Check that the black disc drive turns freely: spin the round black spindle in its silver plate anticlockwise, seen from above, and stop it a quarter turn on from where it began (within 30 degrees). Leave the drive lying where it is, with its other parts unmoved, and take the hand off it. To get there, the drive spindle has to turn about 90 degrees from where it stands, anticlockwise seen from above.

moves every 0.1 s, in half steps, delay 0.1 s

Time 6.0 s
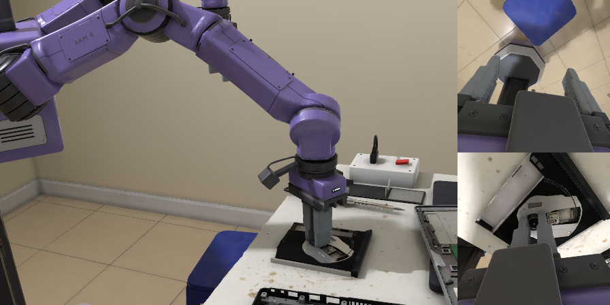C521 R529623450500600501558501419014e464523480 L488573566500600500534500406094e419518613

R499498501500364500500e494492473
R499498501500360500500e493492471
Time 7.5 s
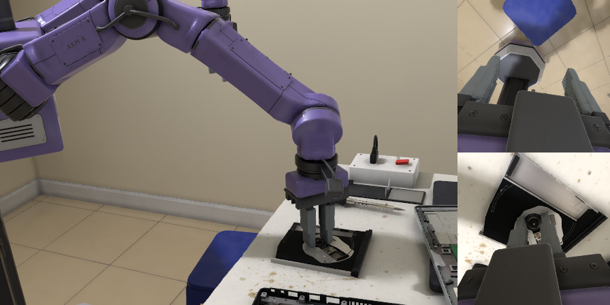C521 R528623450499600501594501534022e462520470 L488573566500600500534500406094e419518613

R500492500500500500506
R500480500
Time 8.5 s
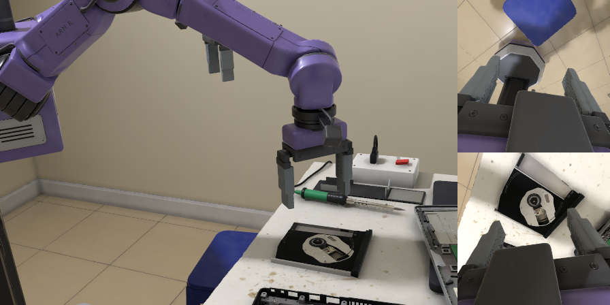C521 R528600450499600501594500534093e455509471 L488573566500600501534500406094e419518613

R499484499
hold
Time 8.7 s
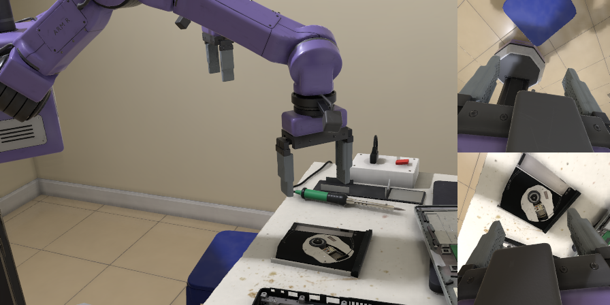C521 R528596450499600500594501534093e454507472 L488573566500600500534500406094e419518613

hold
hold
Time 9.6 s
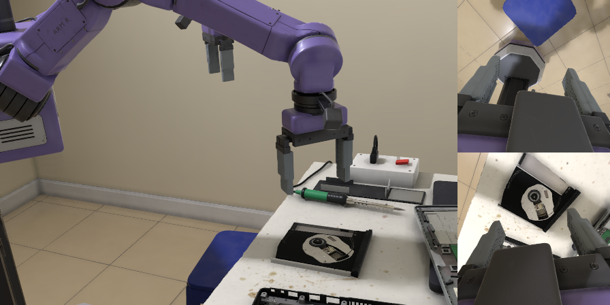C521 R528596450499600500594501534093e454507472 L488573566500600501534500406094e419518613

done
